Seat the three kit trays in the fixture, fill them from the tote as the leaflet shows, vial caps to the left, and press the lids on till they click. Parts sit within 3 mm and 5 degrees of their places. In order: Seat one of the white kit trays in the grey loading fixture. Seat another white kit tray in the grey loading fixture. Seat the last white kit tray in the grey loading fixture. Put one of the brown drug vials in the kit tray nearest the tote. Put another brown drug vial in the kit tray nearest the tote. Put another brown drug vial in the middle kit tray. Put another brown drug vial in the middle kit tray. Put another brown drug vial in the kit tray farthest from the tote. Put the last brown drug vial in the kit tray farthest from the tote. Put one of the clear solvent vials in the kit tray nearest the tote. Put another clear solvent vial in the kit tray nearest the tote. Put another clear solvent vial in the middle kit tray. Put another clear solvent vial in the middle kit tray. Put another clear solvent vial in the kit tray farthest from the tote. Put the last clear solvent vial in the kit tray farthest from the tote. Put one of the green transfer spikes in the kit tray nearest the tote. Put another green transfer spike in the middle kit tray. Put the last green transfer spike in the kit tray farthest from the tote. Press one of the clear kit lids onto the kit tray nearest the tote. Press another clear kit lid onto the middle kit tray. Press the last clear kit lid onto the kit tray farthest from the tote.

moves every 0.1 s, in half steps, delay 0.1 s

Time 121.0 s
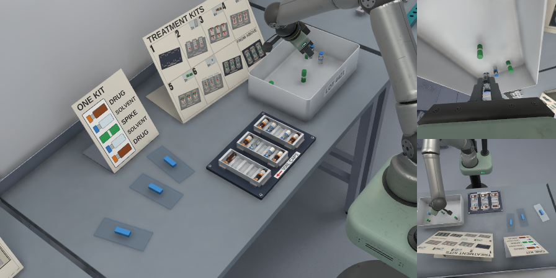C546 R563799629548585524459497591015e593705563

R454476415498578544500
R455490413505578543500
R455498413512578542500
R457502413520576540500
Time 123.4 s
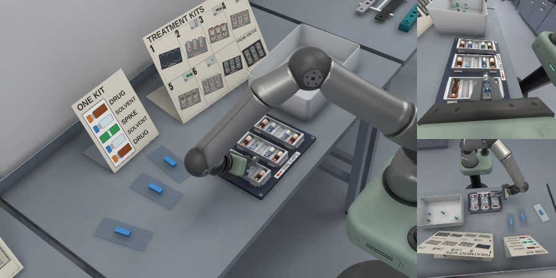C546 R512813526558562553576481439015e544717510

hold
R500500500
hold
hold
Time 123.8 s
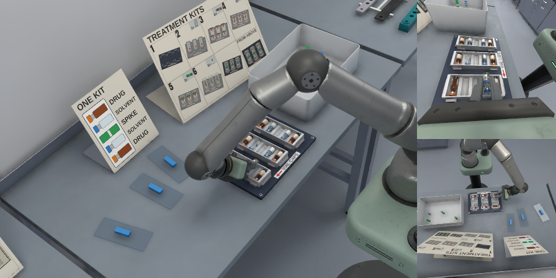C546 R512815525558562553577481439015e543718510

hold
hold
R500506500
R500512500
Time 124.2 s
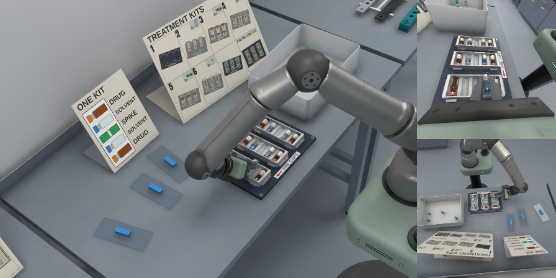C546 R512815526558562553577481439015e543718510

R500518500
R500520500
R500518500
R500512500500500500510
